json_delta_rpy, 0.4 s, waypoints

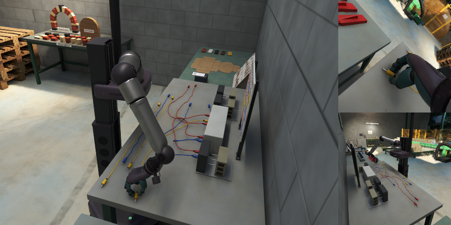R 208 -499 15, 0 0 -100, -99 -12 0, 16, tips 15 31 124, 24 63 126, 7 63 125, -10 40 66, -22 39 60. Base. Camera 400 -1215 855, -9 86 -51, 99 13 5

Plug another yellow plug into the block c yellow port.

{"arm": {"position": {"x": 0.5, "y": 0.3, "z": -1.2}, "rotation": {"roll": 0.1, "pitch": -0.1, "yaw": 0.0}, "grip": 0.06, "thumb": {"thumb_x": 0.0, "thumb_y": 2.5, "thumb_z": 0.1}, "index": {"index_x": -0.3, "index_y": -5.8, "index_z": -0.2}, "middle": {"middle_x": 0.0, "middle_y": -7.6, "middle_z": 0.1}, "ring": {"ring_x": 0.0, "ring_y": -0.1, "ring_z": 0.0}, "little": {"little_x": 0.9, "little_y": 0.0, "little_z": -0.5}}, "base": {"forward": 0.2, "left": -0.1, "turn_left": 0.0}}
